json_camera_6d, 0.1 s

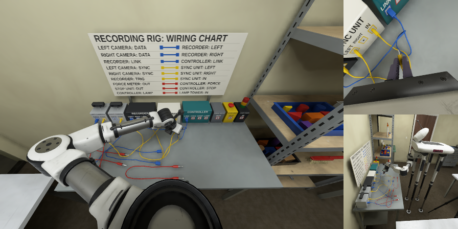R 23 99 705, 23 39 89, 83 40 -39, 10. Base. Head 0 46. Camera 675, 0 -70 -72
{"arm": {"position": [0.023, 0.099, 0.705], "rotation": [0.506, -0.830, 0.234, 0.831, 0.396, -0.390], "gripper": 0.010}, "base": [0.000, 0.000, 0.000], "head": [0.000, 0.798]}

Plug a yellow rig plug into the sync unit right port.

{"arm": {"position": [0.001, 0.080, 0.733], "rotation": [0.300, -0.904, 0.305, 0.944, 0.235, -0.233], "gripper": 0.000}, "base": [0.000, 0.000, 0.000], "head": [0.002, 0.798]}
